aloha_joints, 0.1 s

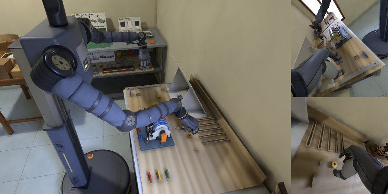R joints 42 4 -55 52 2 -61 67, 650 -75 62, 0 0 -100, 95 -30 0, 29, tips 15 17 124, 15 77 126, 6 44 74, -10 40 66, -21 39 59. L joints -1 62 0 88 99 -85 -86, 398 440 203, 0 0 -100, -15 99 0, 21, tips 15 -29 125, 24 -65 126, 6 -65 126, -10 -40 66, -21 -39 60. Torso joints 848. Base. Camera 358 -786 891, 4 78 -62, 100 -5 -1
[-0.010, 1.088, 0.002, 1.532, 1.735, -1.480, -1.500, 0.22, 0.015, -0.029, 0.125, 0.024, -0.065, 0.126, 0.006, -0.065, 0.126, -0.010, -0.040, 0.066, -0.021, -0.039, 0.060, 0.734, 0.073, -0.959, 0.909, 0.034, -1.061, 1.173, 0.30, 0.015, 0.017, 0.124, 0.015, 0.077, 0.126, 0.006, 0.044, 0.074, -0.010, 0.040, 0.066, -0.021, 0.039, 0.059, 0.848, 0.000, 0.000, 0.000]

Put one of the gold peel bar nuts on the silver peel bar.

[-0.010, 1.088, 0.002, 1.532, 1.734, -1.481, -1.500, 0.22, 0.015, -0.029, 0.125, 0.024, -0.065, 0.126, 0.006, -0.065, 0.126, -0.010, -0.040, 0.066, -0.021, -0.039, 0.059, 0.731, 0.053, -0.961, 0.832, 0.019, -0.998, 1.184, 0.30, 0.015, 0.017, 0.124, 0.015, 0.077, 0.126, 0.006, 0.043, 0.073, -0.010, 0.040, 0.065, -0.021, 0.039, 0.059, 0.848, 0.000, 0.000, 0.000]
